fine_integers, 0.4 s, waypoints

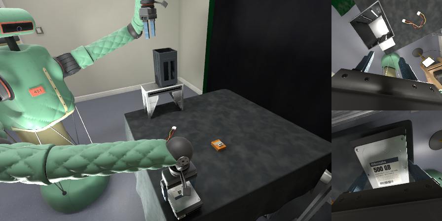R 1021 -173 753, 1 0 -100, -71 -71 0, 101. L 701 321 1228, 0 1 -100, 7 -100 -1, 68. Camera 1125 -499 1325, -34 78 -53, 93 37 -5
102061,-17349,75337,-29030,11998,-136,10129,70089,32062,122755,-31288,-1034,13,6821

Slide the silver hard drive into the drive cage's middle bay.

98205,-12540,90069,-29275,9961,-5655,9124,73575,25221,125048,-29789,-7737,226,6821
